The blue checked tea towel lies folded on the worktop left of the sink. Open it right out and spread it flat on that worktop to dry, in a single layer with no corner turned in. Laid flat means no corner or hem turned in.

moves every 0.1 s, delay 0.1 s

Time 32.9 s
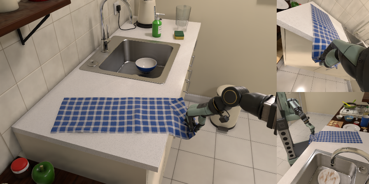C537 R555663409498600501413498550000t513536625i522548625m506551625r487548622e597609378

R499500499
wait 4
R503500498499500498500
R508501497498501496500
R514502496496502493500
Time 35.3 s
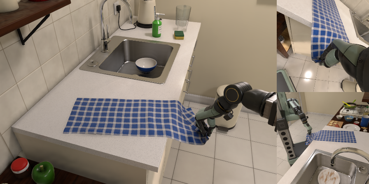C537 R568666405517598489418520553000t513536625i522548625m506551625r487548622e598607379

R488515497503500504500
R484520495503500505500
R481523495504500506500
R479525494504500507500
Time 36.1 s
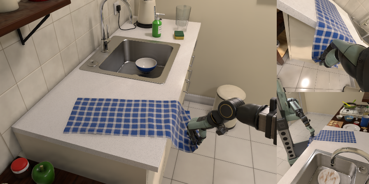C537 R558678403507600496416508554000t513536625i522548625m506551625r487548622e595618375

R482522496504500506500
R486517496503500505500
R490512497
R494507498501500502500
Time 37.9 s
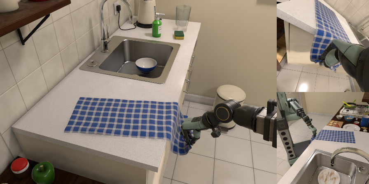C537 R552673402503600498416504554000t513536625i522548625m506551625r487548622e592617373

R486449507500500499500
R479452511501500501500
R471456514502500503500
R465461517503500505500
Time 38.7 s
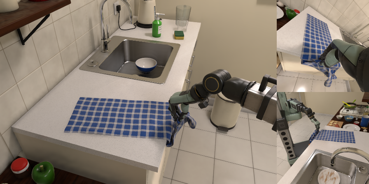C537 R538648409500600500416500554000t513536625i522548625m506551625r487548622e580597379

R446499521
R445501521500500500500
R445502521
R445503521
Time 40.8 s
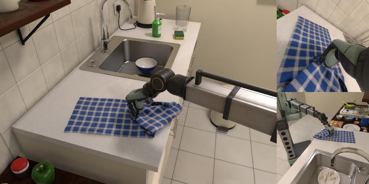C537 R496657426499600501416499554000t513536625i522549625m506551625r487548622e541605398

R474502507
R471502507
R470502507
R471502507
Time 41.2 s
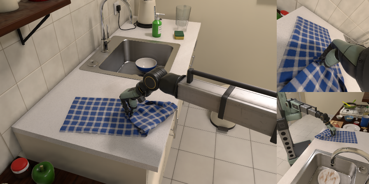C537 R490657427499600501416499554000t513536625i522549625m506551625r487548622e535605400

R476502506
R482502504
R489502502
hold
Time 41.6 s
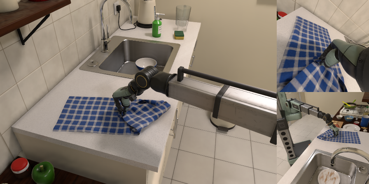C537 R482657429499600501416499554000t513536625i522549625m506551625r487548622e528605402

hold
R498502500
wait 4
R501499500
R504496501
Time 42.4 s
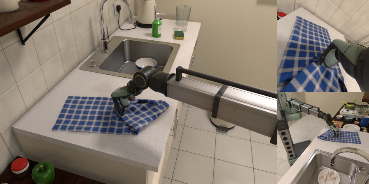C537 R481657430499600501416499554000t513536625i522549625m506551625r487548622e526605403

R509489502
R515483504
R523477506
R530476508
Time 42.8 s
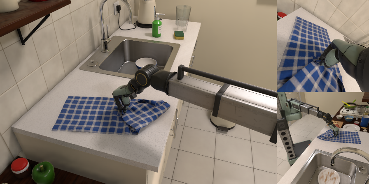C537 R483655430499600501416499554000t513536625i522548625m506551625r487548622e529603403

R538479510
R544484511
R549488513
R552491513
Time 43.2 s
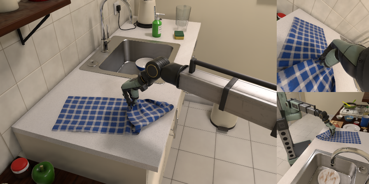C537 R493649433499600501416499554000t513536625i522548625m506551625r487548622e538598405

R554493514501500500500
R554494513
R554496511
R555497508
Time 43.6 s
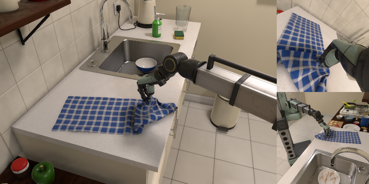C537 R509646438498600501416498554000t513536625i522548625m506551625r487548622e553596408

R555499503
R556501498
R555503494
R554504490
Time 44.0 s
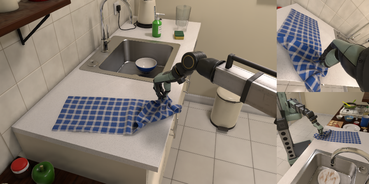C537 R526646440498600501416498554000t513536625i522548625m506551625r487548622e568595408

R550506484
R546508477
R541511469
R536513463
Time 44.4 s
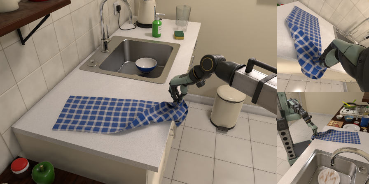C537 R542648436498600501416498554000t513536625i522548625m506551625r487548622e583597403

R532516459499500498500
R527519456498500497500
R523522455496500494500
R518525455495500492500
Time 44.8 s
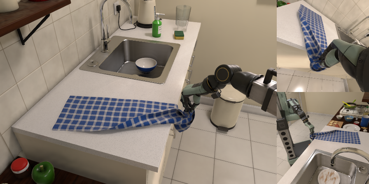C537 R553652425499600501416499554000t513536625i522548625m506551625r487548622e593600392

R514527456494500491500
R510528459495500492500
R503528465
R497528473499500498500
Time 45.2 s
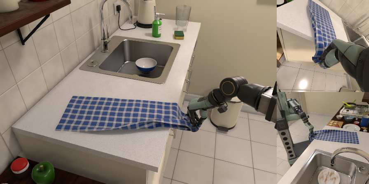C537 R558659413506600496416507554000t513536625i522548625m506551625r487548622e595605382

R488528482501500503500
R483527489504500506500
R480525494505500508500
R481522496505500508500
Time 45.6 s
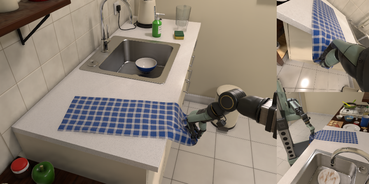C537 R557669404507600496416508554000t513536625i522548625m506551625r487548622e594611376

R485518498504500506500
R489513499503500504500
R493507499
hold
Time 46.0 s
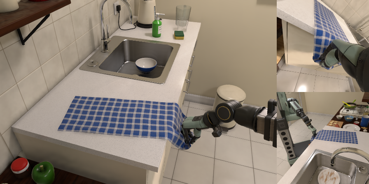C537 R552676404500600500416500554000t513536625i522548625m506551625r487548622e593618374

hold
hold
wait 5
R498501500501500502500
R495504500502500504500
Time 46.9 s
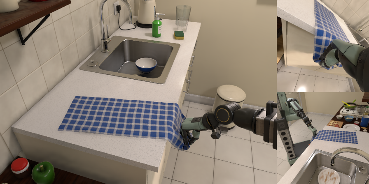C537 R551676403499600501416498554000t513536625i522548625m506551625r487548622e593619373

R491509499504500507500
R488513499506500510500
R486516499508500512500
R486516499508500512500
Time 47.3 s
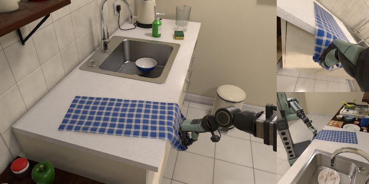C537 R549679404493600504416492554000t513536625i522548625m506551625r487548622e593622372

R488514500507501510500
R491511500505501508500
hold
hold
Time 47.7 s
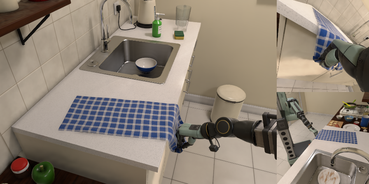C537 R544683404481598512418478553000t513536625i522548625m506552625r487548622e594629370

hold
hold
hold
hold
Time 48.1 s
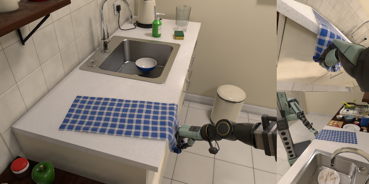C537 R544684404479597513419476553000t513536625i522548625m506552625r487548622e594630370

hold
hold
hold
hold
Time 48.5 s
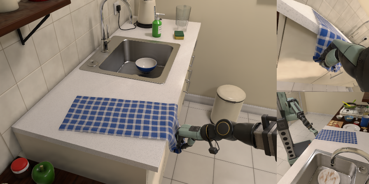C537 R544684404479597513419476553000t513536625i522548625m506552625r487548622e594630370

hold
hold
hold
hold
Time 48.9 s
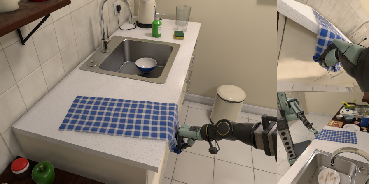C537 R544684404479597513419476553000t513536625i522548625m506552625r487548622e594630370

hold
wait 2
Rt506534485i497484493m499493497r500503501
Rt502506499i500510503m498515503r498520505
Rt501468502i502543503m498540503r496548503
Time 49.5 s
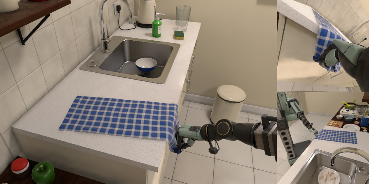C537 R544684404479597513419476553000t513536625i522548625m505552626r487549623e594630370

Rt502454499i500552501m499552500r498553498
Rt501452497i499542498r501537495
Rt501474495i498525495m500520496r504516496
Ri499511497m500507498r503506498
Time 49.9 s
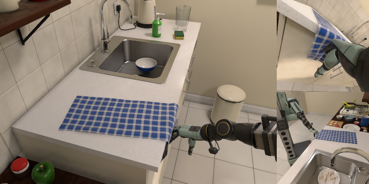C537 R544684404479597513419476553092t515493625i522598627m504602627r485603623e594630370

Rm500506498
hold
Rm501506498
Rm501506498
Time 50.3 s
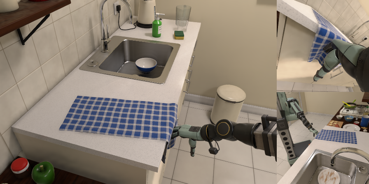C537 R544684404479597513419476553096t515487623i521606624m504604626r487607621e594631370

Rm501507497
Rt500501500
R498498500m500507497
R499496500
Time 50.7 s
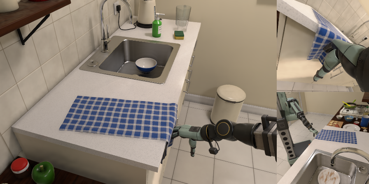C537 R544684404479597512419476553096t515488623i521606624m504604625r487607621e594631370

R500494499499499498500m500508498
R504489498498499495500
R508483497495499491500
R512475496493499488500m501508497
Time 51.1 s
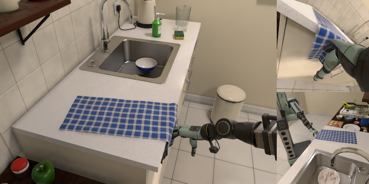C537 R545683403482598511418479553096t515488623i521606624m504606626r487607621e594630370

R513467496492499486500
R512458497492498486500m501505498
R508448499493499488500m500502499
R503440500495499491500m501500500
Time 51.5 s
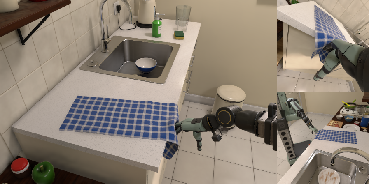C537 R549676402493600503415493553096t515488623i521606624m504612623r487607621e593619371

R496437502497499494500m500498501
R486441504499498496500m500495502
R474450508499498498500m499495502
R460464513500497499500
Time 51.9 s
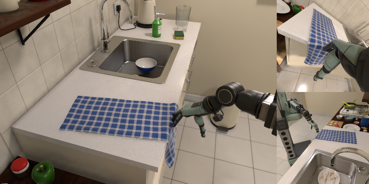C537 R548655403502600499414502551096t515488623i521606624m505609624r487607621e591603374

R448478517500497500500
R438490521500497501500
R433496522500497501500
R430499523501497502500
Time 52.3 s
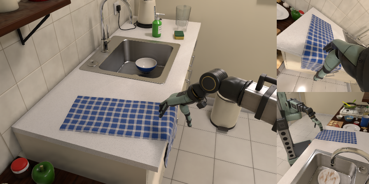C537 R533648408502600499413503549096t515488623i521606624m504607625r487607621e578596380

R430500523501497502500
R429501523501497502500
R430501523501497502500
R431501523501497502500
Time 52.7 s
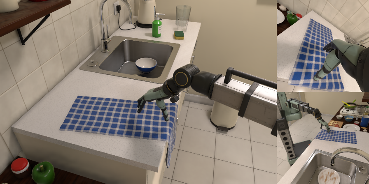C537 R512648415501600500411501546096t515488623i521606624m504607625r487607621e559597389

R433502522501497502500
R440504520501497501500
R450508516
R463512511500498501500
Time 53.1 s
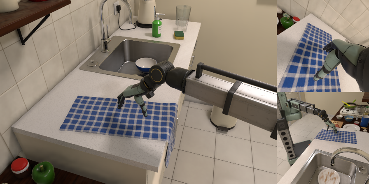C537 R491649422500600500410500543096t515488623i521606624m504607625r487607621e540598397

R478517507
R489519503
R496520501
R498517500
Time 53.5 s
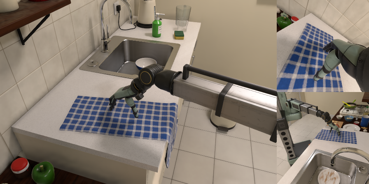C537 R484654424499600500409499542096t515488623i521606624m504607625r487607621e531602401

R499513499
R500509499
hold
hold
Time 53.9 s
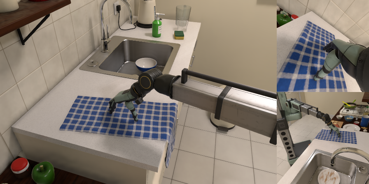C537 R484659424499600500409499542096t515488623i521606624m504607625r487607621e531606401

Rm500499500
Rt500499500
hold
hold
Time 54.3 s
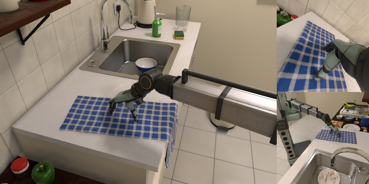C537 R484659424498600500409498542096t515488623i521606624m504607625r487607621e531606401

hold
hold
Rm500498501
hold
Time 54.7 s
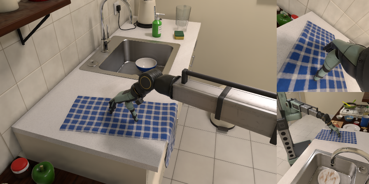C537 R484659424498600500409498542096t515488623i521606624m504607625r487607621e531606401

hold
hold
hold
hold
hold
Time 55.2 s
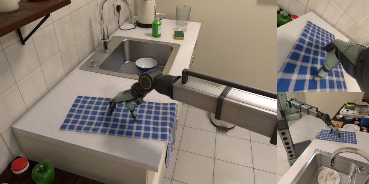C537 R484659424498600501409498542096t515488623i521606624m504607625r487607621e531606401

R497501504
R494501509500501499500
R489501519500503500500
R484502529500505500500m500499500
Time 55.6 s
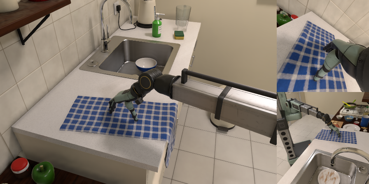C537 R483659425498600501409498542096t515487623i521606624m504606625r487607621e531606401

R480502536500506500500t500501500
R478502541500507499500
R477502542500507499500t500502500m500502500
R477501543500507499500t500502500
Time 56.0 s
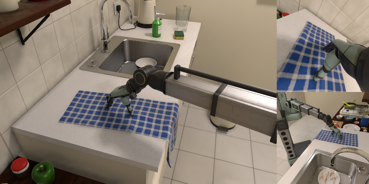C537 R478659434498600501412498547096t515487622i521606624m504604625r487607621e525607409

R476501543500506499500t500503500m500503500
R476501544500506500500t500503501
R476501544500507500500t500503501
R477501544500507500500t499504501m499502500
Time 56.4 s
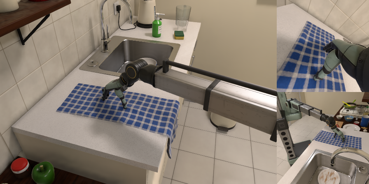C537 R471659447498600501415498553096t516489622i521606624m505606625r487607621e517607419

R477501543500507499500t499505501
R477501543500507499500
R477502542500506500500t500502500
R478502540500506500500t500501500
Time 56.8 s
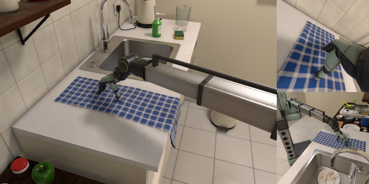C537 R465659459499600501419498558096t515491623i521606624m504607625r487607621e509607430

R482502533500505500500
R486501525500504500500
Rm500500501
hold
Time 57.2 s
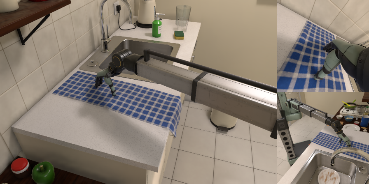C537 R459659470499600501422498563096t515490623i521606624m504607625r487607621e502607439

R498501503
hold
hold
hold
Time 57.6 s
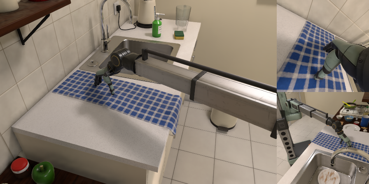C537 R457659473498600501423498564096t515490623i521606624m504607626r487607621e501607441

hold
hold
Rm499500500
hold
Rm500499499
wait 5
Rm500499501
